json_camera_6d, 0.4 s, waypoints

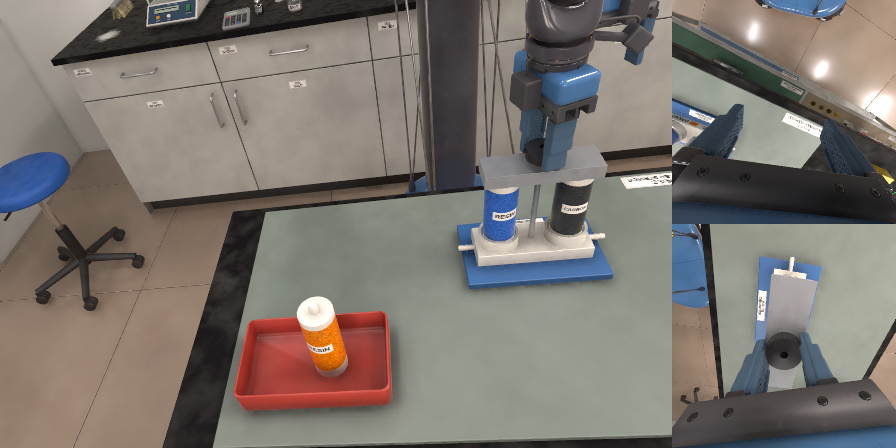R 267 -95 626, 16 73 67, 28 62 -74, 38. L 424 -254 768, 17 73 67, 96 -28 7, 94. Camera 594, -17 -73 -67
{"right": {"position": [0.267, -0.095, 0.626], "rotation": [0.946, -0.307, 0.106, 0.282, 0.615, -0.736], "gripper": 0.038}, "left": {"position": [0.424, -0.254, 0.768], "rotation": [-0.236, -0.627, 0.743, 0.957, -0.283, 0.065], "gripper": 0.094}}

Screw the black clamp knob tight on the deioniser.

{"right": {"position": [0.266, -0.095, 0.625], "rotation": [0.964, -0.260, 0.050, 0.210, 0.637, -0.742], "gripper": 0.000}, "left": {"position": [0.424, -0.255, 0.768], "rotation": [-0.236, -0.627, 0.743, 0.957, -0.282, 0.065], "gripper": 0.094}}
